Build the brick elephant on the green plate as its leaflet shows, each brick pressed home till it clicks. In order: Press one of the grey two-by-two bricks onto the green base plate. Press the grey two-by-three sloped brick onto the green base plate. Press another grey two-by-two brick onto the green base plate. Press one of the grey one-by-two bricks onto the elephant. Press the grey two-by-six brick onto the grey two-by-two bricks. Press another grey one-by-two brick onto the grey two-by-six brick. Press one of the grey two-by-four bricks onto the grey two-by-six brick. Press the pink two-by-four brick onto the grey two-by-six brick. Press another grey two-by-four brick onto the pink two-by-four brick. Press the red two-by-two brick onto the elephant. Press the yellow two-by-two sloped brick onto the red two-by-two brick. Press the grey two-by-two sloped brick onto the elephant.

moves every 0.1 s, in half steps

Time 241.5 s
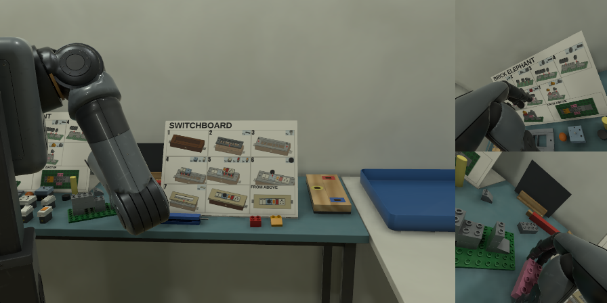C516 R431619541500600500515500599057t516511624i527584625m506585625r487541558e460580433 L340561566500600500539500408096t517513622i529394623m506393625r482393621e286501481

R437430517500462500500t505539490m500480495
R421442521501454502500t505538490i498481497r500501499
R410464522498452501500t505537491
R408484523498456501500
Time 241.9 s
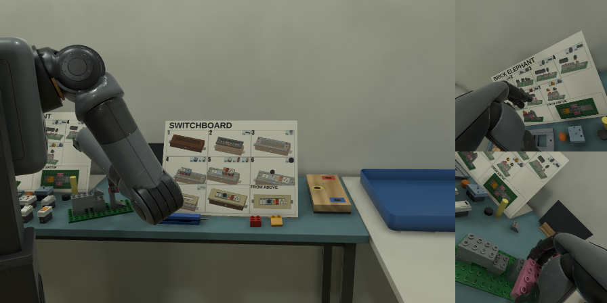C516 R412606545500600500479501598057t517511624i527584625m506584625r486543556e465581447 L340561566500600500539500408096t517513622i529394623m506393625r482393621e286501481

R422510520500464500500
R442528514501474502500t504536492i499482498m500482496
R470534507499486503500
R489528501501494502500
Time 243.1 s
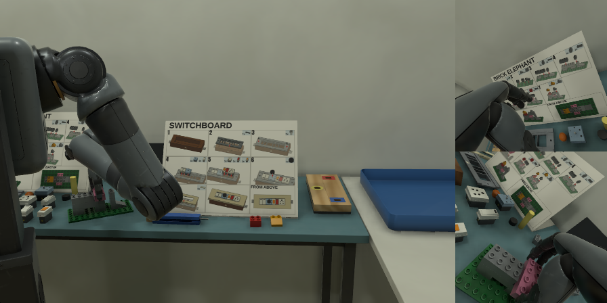C516 R401614548500600500462500592057t517510624i527584625m506584625r486543556e464582456 L340561566500600500539500408096t517513622i529394623m506393625r482393621e286501481

R496506502
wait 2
R499508498
R500508496
Rt503537492m500481496
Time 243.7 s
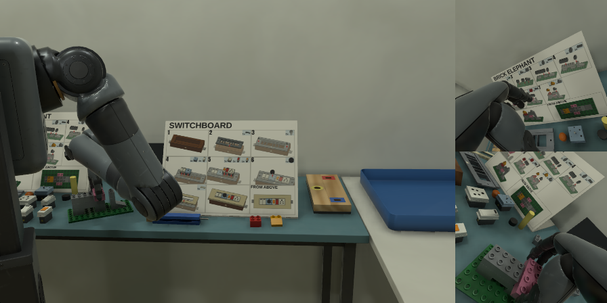C516 R400614548500600500462500592057t517511624i527584625m506584625r486543556e463582456 L340561566500600500539500408096t517513622i529394623m506393625r482393621e286501481

R500508496
R501510497t504538491i499481498
hold
R501514497
R501518497
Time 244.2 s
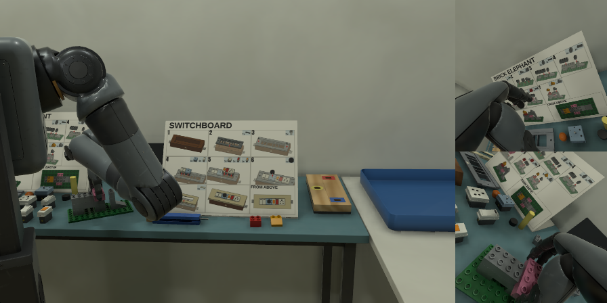C516 R400614548500600500461500592057t516511624i527584625m506585625r486543556e463582456 L340561566500600500539500408096t517513622i529394623m506393625r482393621e286501481

R501520497
R503524496
R502528495
R502532495t503539491
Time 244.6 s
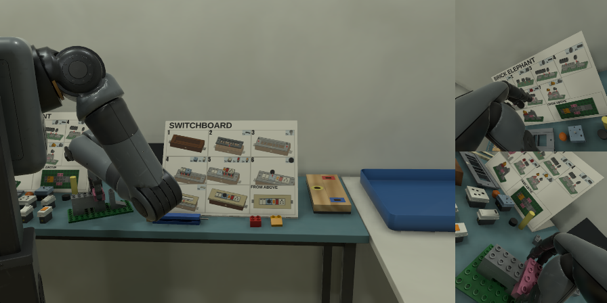C516 R400615548500600501461499592057t516511623i527584625m506585625r486543556e463582455 L340561566500600500539500408096t517513622i529394623m506393625r482393621e286501481

R502534495t504539490i498480497m500480495
R500502504500500500500t504540490m500479495
R501502502497500499500
R501504502
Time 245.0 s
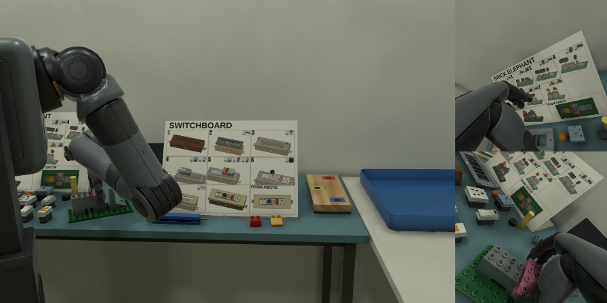C516 R400615549500600500462500592057t516511623i527584624m506585624r486543556e463583456 L340561567500600500539500408096t517513622i529394623m506393625r482393621e286501481

hold
hold
hold
R499498498
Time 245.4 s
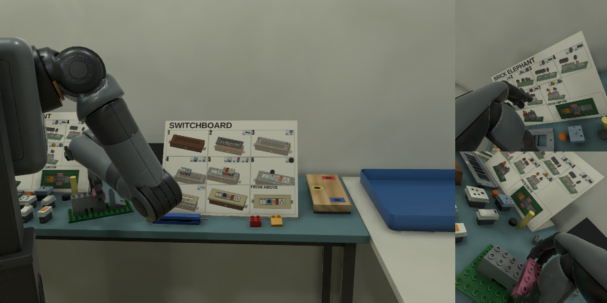C516 R400615548500600500462500592057t516511623i527584624m506585624r486543556e463583456 L340561566500600500539500408096t517513622i529394623m506393625r482393621e286501481

R500494496
R498494496t504539491i499481498m500480496
hold
Rt504537491m500481496
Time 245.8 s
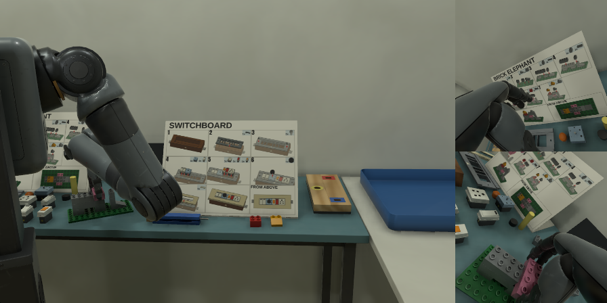C516 R400614548500600500462500592057t516511624i527584624m506585625r486543556e463583456 L340561566500600500539500408096t517513622i529394623m506393625r482393621e286501481

hold
hold
R502500499500502500500
R504502498500504500500
R502504499
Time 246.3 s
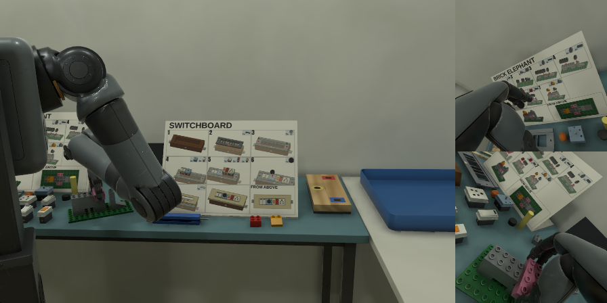C516 R400614548500600500463500593057t516511623i527584624m506585624r486543556e463583455 L340561567500600500539500408096t517513622i529394623m506393625r482393621e286501481

R498504501
R496504500
R496504500
R499502498
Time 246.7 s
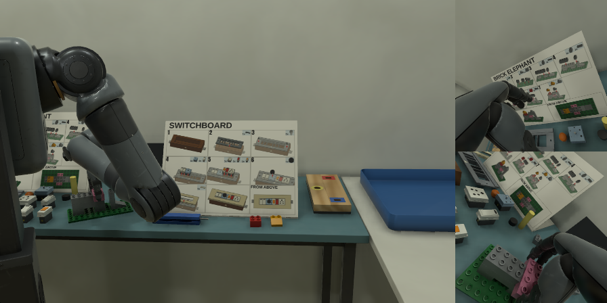C516 R400615548500600500463500593057t516511623i527584624m506585624r486543556e462583455 L340561567500600500539500408096t517513622i529394623m506393625r482393621e286501481

R503502496
R503504496
hold
R500504500
R499504503
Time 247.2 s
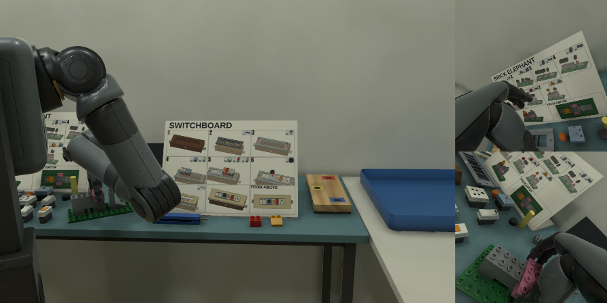C516 R400615547500600500463500593057t516511623i527584624m506585624r486543556e463583455 L340561566500600500539500408096t517513622i529394623m506393625r482393621e286501481

R501506502
R500508500
R502510499
R503514496
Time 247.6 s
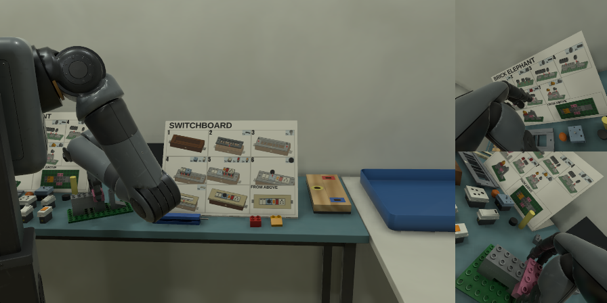C516 R400615547500600501463499593057t516511623i527584624m506585624r486543556e463583455 L340561566500600500539500408096t517513622i529394623m506393625r482393621e286501481

R503518496
R503520496
R503520496
R503522496
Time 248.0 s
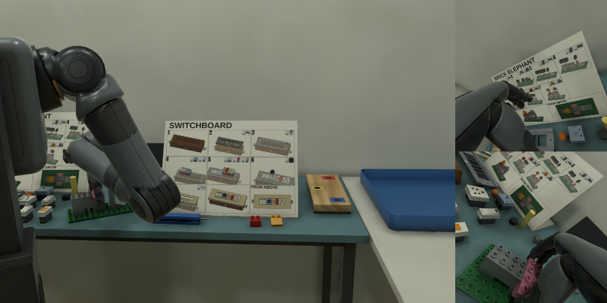C516 R400616547500600501463499593057t515511623i527584624m506585624r486543556e463583454 L340561566500600500539500408096t517513622i529394623m506393625r482393621e286501481

R503526496
R504530494
R504534494
R504536494t504538491m500480496
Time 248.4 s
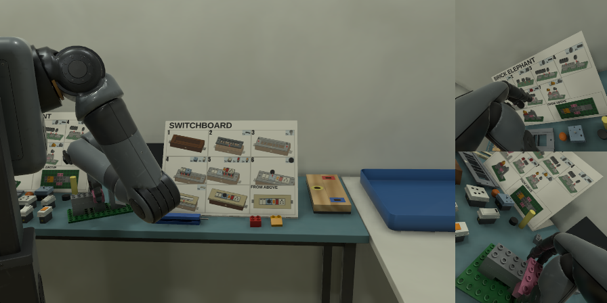C516 R400616547499600502463498593057t515511623i527585624m506585624r486543556e463583454 L340561566500600500539500408096t517513622i529394623m506393625r482393621e286501481

R501502502497500499500t505539491i498480498m500479496
hold
hold
hold
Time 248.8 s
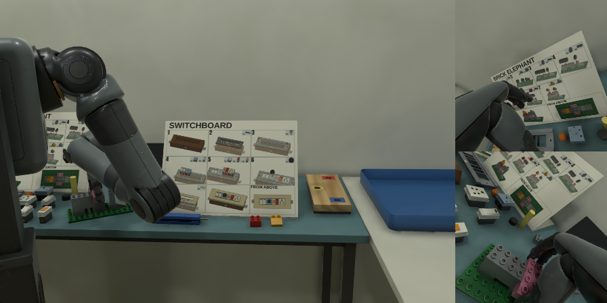C516 R400616548500600501463499593057t515511623i527584625m506585624r486543556e462583454 L340561567500600500539500408096t517513622i529394623m506393625r482393621e286501481

hold
R502504499
R502502499497500499500t502523497i499489499m500488498
R502500499t500502500i500499500m500499500
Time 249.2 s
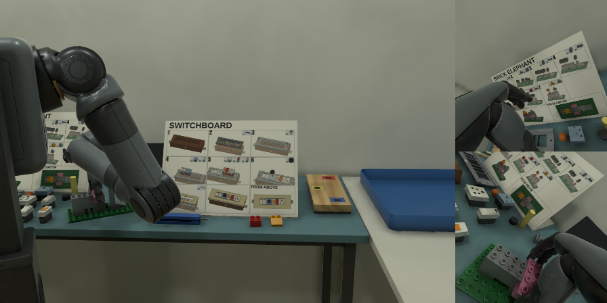C516 R400616547500600501463499593058t515511623i527584625m506585624r486543556e463583454 L340561566500600500539500408096t517513622i529394623m506393625r482393621e286501481

R502498499t500499500i500501500m500501500
Rt500499500i500502500m500502500
R500490500t500499500i500502500m500502500
R500474500t500499500i500503500m500502500
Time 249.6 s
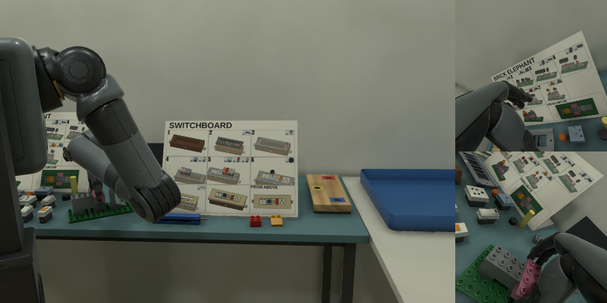C516 R400615547500600500463500593063t515508623i527587625m506587624r486543556e463583455 L340561567500600500539500408096t517513622i529394623m506393625r482393621e286501481

R507462510499498498500t501493500i500505500m500505500r500499503
R523462531500496496500t501495500i500503500m500504500r500498506
R543474557503494492500t502506500i499495500m500495500r500498510
R562498581505492488500t501506500i499494500m500492500
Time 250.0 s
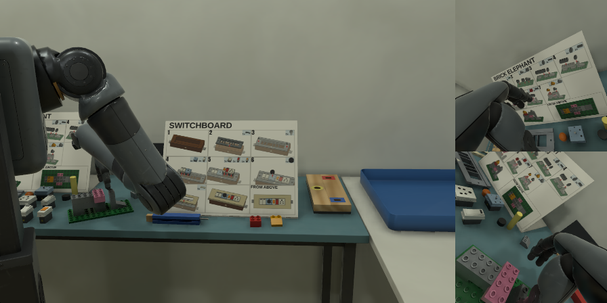C516 R407608556505600502460500592064t516507623i527587625m506588625r487540564e465582461 L340561566500600500539500408096t517513622i529394623m506393625r482393621e286501481

R571514594506490486500t501506500i499495500m500495500
R574524595508490485500t500505500i500495500m500495500
R569526586509492486500t500508500r500500499
R557524572506492490500t500501500i500499500m500499500r500499500
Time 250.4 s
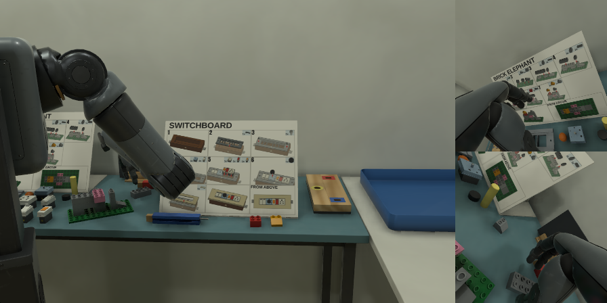C516 R423613576515599507454501589051t517514623i527581625m506582625r487540566e469577473 L340561567500600500539500408096t517513622i529394623m506393625r482393621e286501481

R545518556505494493500t500505500i500497500m500497500r500500499
R530512536t500499500i500499500m500499500r500500501
R516508519t500499500
R505502506502500499500
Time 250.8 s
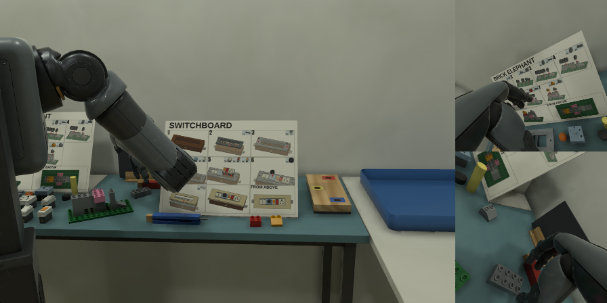C516 R428615583517598509452501588050t517514623i527580625m506580625r487540567e470575478 L340561567500600500539500408096t517513622i529394623m506393625r482393621e286501481

hold
hold
hold
hold
R495506496500496500500t500501500i500499500m500498500
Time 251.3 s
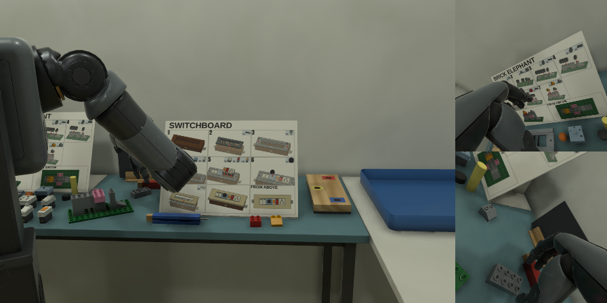C516 R429615583517598509452500588051t517513623i527580625m506580625r487540567e470575478 L340561567500600500539500408096t517513622i529394623m506393625r482393621e286501481

R491512491500490500500t500504500i500498500r500500499
R486522487500480500500t500502500
R486532485500472500500t500505500i500497500m500498500
R490538489500480500500t500499500i500499500m500499500
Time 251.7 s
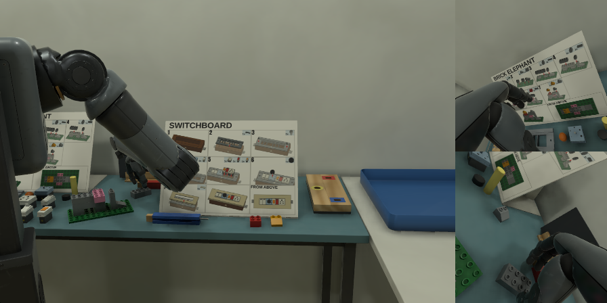C516 R426620581516598512440500580046t517516623i526578625m506578625r487540566e472574477 L340561567500600500539500408096t517513622i529394623m506393625r482393621e286501481

R498536496500492500500m500501500r500500501
R499528498i500501500m500501500
R499518498
hold
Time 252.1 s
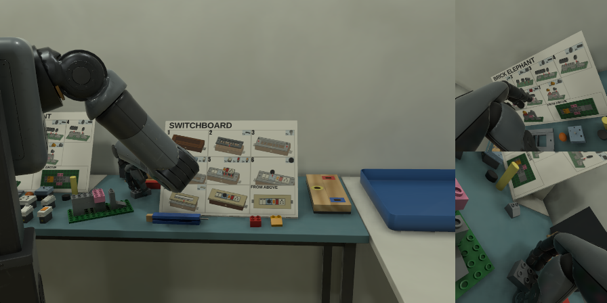C516 R425626580516598512437500578047t517515623i526578625m506579625r487540567e471575476 L340561567500600500539500408096t517513622i529394623m506393625r482393621e286501481

R500502500
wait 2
Rt500503500i500497500m500497500
Rt500509500i499492500m500492500
Rt500512500i499488500m500488500
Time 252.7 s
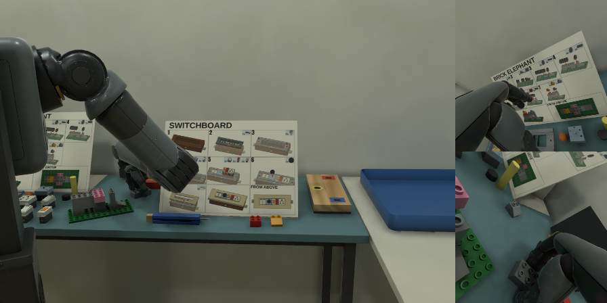C516 R425626581516598512437500578044t517516624i526577625m506577625r487540567e471575476 L340561567500600500539500408096t517513622i529394623m506393625r482393621e286501481

Rt500505500i500498500m500498500r500500499
Rt502517496i499492498m500492497r500500497
Rt503531489i499485495m500486494
Rt504537484i498480493m500481492r500500497
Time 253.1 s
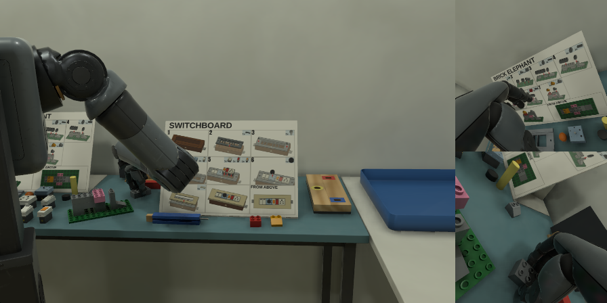C516 R425626581516598512437500578026t517527623i526570624m506569624r487540565e471575476 L340561567500600500539500408096t517513622i529394623m506393625r482393621e286501481

Rt504535485i498480494m500482493r500500497
Rt505534486m500481493r500500497
R500498500t504532488i498481495m500482494r500500497
R500496500t504529489i499483495m500484494r500500497
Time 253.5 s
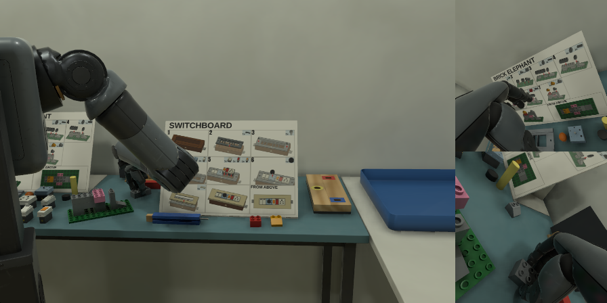C516 R425626580516598512437500578025t516527623i526569624m506569624r487540561e471575476 L340561567500600500539500408096t517513622i529394623m506393625r482393621e286501481

R500482500t504525491i499486496m500487495
R498464496500502500500t503521493i499489497m500489496r500501497
R488444481500506500500t503518495i499490498m500490497
R475432464500512500500t502517495m500491497
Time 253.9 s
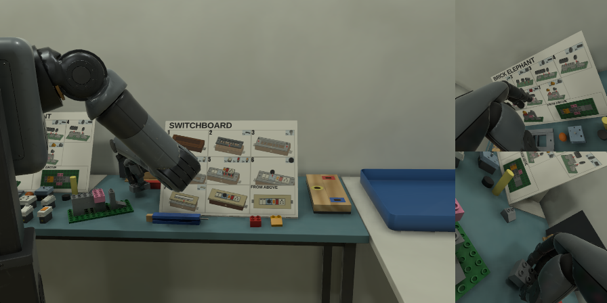C516 R424619579516598512439500579026t517526623i526569625m506569624r487541558e472574475 L340561567500600500539500408096t517513622i529394623m506393625r482393621e286501481

R458434441500518500500t502516496i499491498r500501499
R444444421500522500500
R435458410500524500500r500502499
R435470410500524500500t502518495
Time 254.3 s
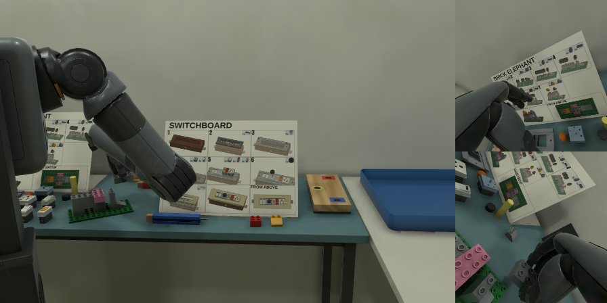C516 R413606563517598510452499588027t517526623i526569625m506569624r486542556e469578467 L340561567500600500539500408096t517513622i529394623m506393625r482393621e286501481

R444486421499520498500
R454500436497514499500
R471514461t502519495i499490497m500491497
R487520484500502500500
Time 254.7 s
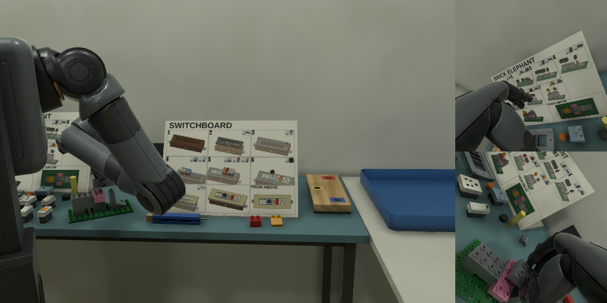C516 R404606549518598507462500592026t517526623i525569625m506569624r486543556e464582461 L340561566500600500539500408096t517513622i529394623m506393625r482393621e286501481

R497516495
Rt502520494i499490497m500490497
Rt502521494
Ri499489497
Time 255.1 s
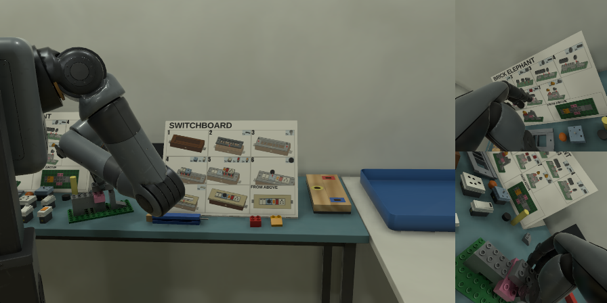C516 R403608549518598508462500593026t517526623i525568624m506569624r486543556e464582460 L340561567500600500539500408096t517513622i529394623m506393625r482393621e286501481

hold
R500504500498498501500
R500508500
R501508502500498500500
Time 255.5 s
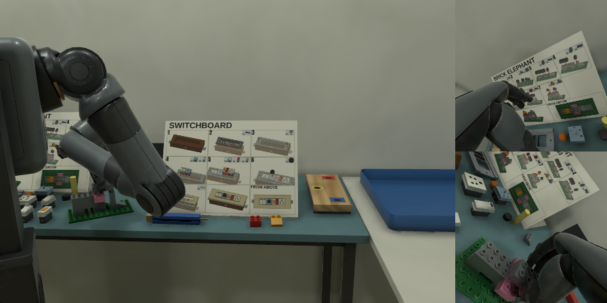C516 R403608549518598507461500592026t516526623i525568624m506569624r486543556e464582460 L340561567500600500539500408096t517513622i529394623m506393625r482393621e286501481

R501506502
R504504503
R502504504
R498504501
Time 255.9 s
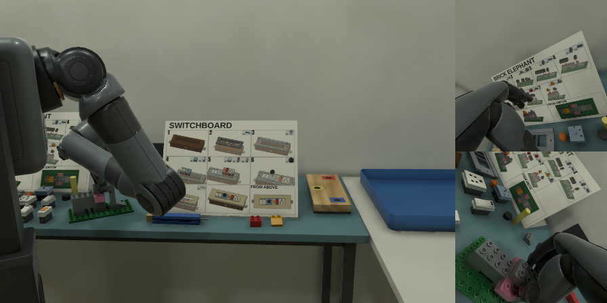C516 R404610549518598508461500592026t516526623i525568624m506569624r486543556e465582460 L340561566500600500539500408096t517513622i529394623m506393625r482393621e286501481

R497504499
R498504496
R499504494t504526492i499487497m500488496
R502504495t505537484i498481494m500482492r500499501
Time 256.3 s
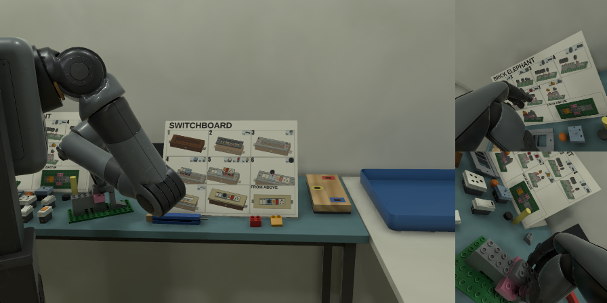C516 R403610549518598508461500592026t516526623i525568624m506569624r486543556e465582460 L340561567500600500539500408096t517513622i529394623m506393625r482393621e286501481

R504504498t506538483i498480493m500481492
R503506501t506539483i498478493m500479492
R501508502
R501510502
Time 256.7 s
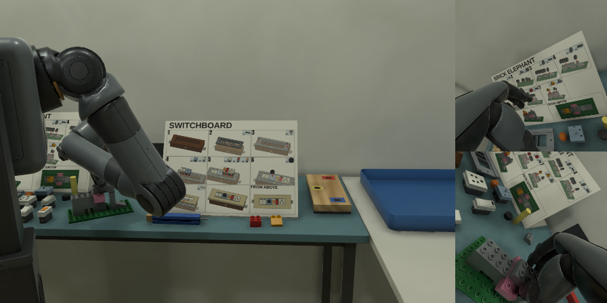C516 R404610549518598508461500592025t516526623i525568624m506568624r486542557e465582459 L340561566500600500539500408096t517513622i529394623m506393625r482393621e286501481

R500514500
R501518497
R501522497
R501524497
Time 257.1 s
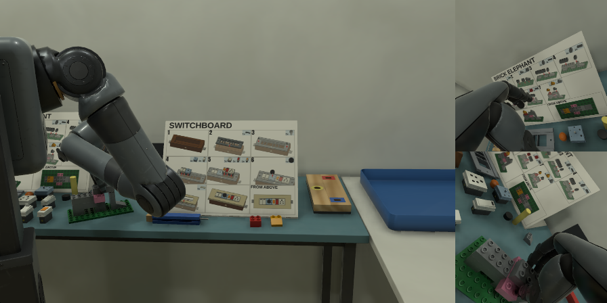C516 R403610549518598509461499592025t516526623i525568624m506568624r486542557e465582459 L340561566500600500539500408096t517513622i529394623m506393625r482393621e286501481

R503528496t506540482m500480491r500501499
R503532496
R503536496
R503540494
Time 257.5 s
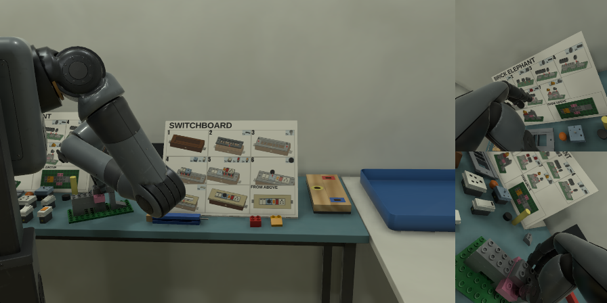C516 R403610549517598511461497592025t516526623i525567624m506568624r486543556e465582458 L340560566500600500539500408096t517513622i529394623m506393625r482393621e286501481

R503542494
R500502504497500499500
R500502504495500498500
R500504504
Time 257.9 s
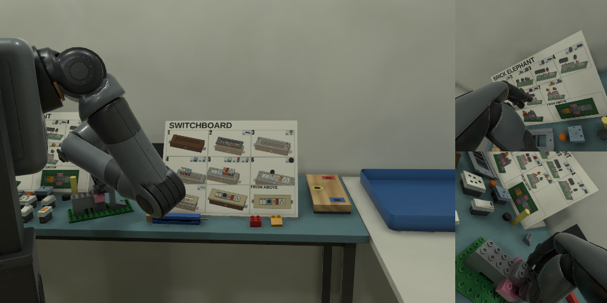C516 R403610549517598509461498592025t516526623i525567624m506568624r486543556e465582458 L340561567500600500539500408096t517513622i529394623m506393625r482393621e286501481

hold
hold
hold
R501502497496498497500t505535485i499482494m500483493
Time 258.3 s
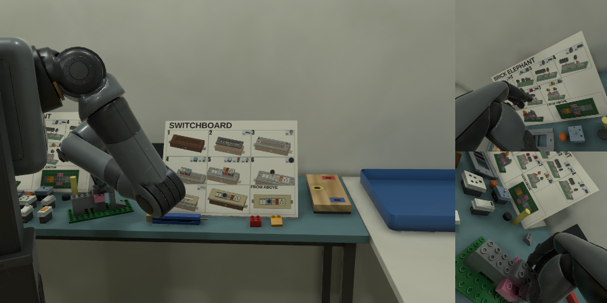C516 R403610549517598509461498592025t516526623i525567624m506568624r486543556e465582459 L340561566500600500539500408096t517513622i529394623m506393625r482393621e286501481

R501500497t502516496i499493498m500493498
R500500500497500499500t500499500i500501500m500501500
R500496500
R502490499494500510500t500499500i500502500m500502500
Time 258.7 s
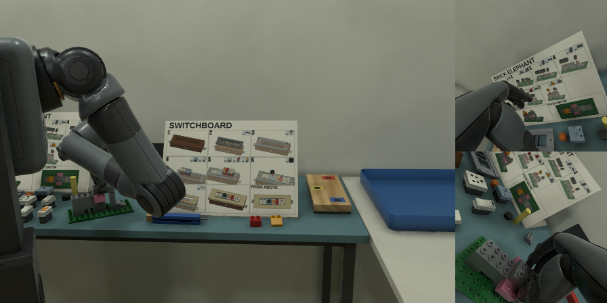C516 R403610549517598507460500592030t516523624i526569625m506569625r486543556e465582459 L340561567500600500539500408096t517513622i529394623m506393625r482393621e286501481

R503480501490500521500t500499500i500502500m500502500
R504474503490500523500t500496500i500504500m500504500r500500501
R504474503490500521500t501501500i500498500m500497500r501497511
R504484503494500514500i500496500m500495500
